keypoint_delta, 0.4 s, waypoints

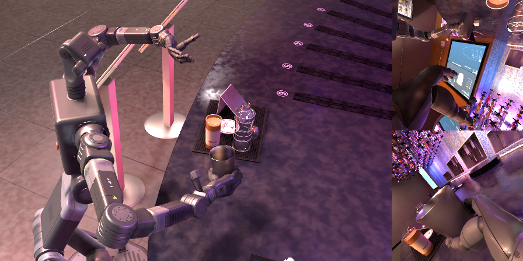R 129 1103 1201, 4 23 97, 99 -15 0, 66, tips 15 7 124, 20 88 125, 4 88 125, -13 87 122, -28 85 109. L 14 830 1605, 81 -45 -38, 18 -42 89, 96, tips 15 12 123, 21 -106 124, 4 -106 125, -13 -107 122, -28 -104 102. Camera 2239, 2 61 79, 100 -3 0

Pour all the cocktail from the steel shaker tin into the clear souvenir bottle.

R568481565517508498487506499t501542490i499475497m500487498r501493499l500497501 L493497485518547556530489535
